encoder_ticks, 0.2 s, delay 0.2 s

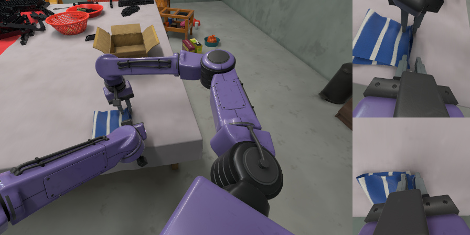R joints 105 58 72 90 -55 -103 93, 554 -353 17, 4 -8 -100, -51 -86 5, 23. L joints 109 -20 67 83 43 51 -101, 451 -294 23, 57 -52 -64, -63 -78 8, 24. Torso joints 545. Camera 94 -64 510, 39 -55 -74, -82 -57 0
3247,2709,2865,3068,1426,872,3109,23,3293,1824,2811,2987,2532,2633,898,24,545

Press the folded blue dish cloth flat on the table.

3321,2718,2864,3073,1504,781,3143,33,3359,1884,2855,3043,2601,2649,844,33,544
